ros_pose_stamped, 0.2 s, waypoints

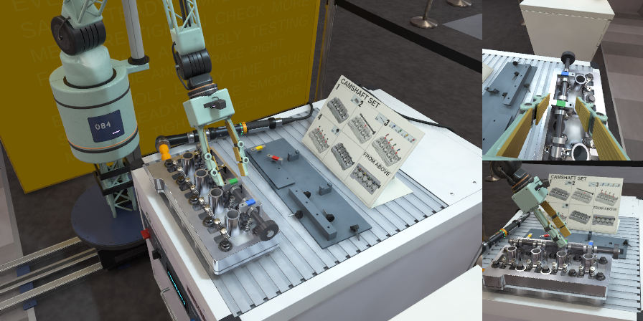R 745 221 191, 58 3 -82, 1 -100 -3, 69. Camera 1572 -217 995, -67 39 -63, 50 87 0
pose: {position: {x: 0.7454, y: 0.2210, z: 0.1906}, orientation: {x: -0.953, y: 0.002, z: -0.302, w: 0.016}}
gripper: {position: 0.0691}

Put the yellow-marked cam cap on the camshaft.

pose: {position: {x: 0.7137, y: 0.2460, z: 0.2016}, orientation: {x: -0.954, y: -0.005, z: -0.299, w: 0.021}}
gripper: {position: 0.0821}
